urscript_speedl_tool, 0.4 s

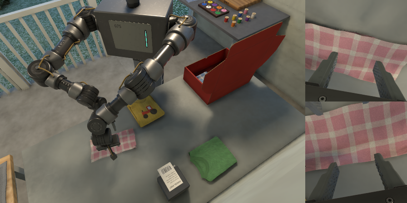R -293 910 447, 7 97 -23, -96 0 -30, 60. L -263 911 353, -5 98 17, -95 0 -30, 60. Base. Camera 1777, -4 82 58, 100 5 0

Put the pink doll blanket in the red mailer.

speedl(in_tool([0.001, 0.003, 0.064, -0.02, 0.06, 0.03]), a=5) # right
rq_move(117) # right
speedl(in_tool([-0.009, 0.006, 0.061, -0.01, 0.11, 0.03]), a=5) # left
rq_move(117) # left
set_base([0.000, 0.000, 0.000])
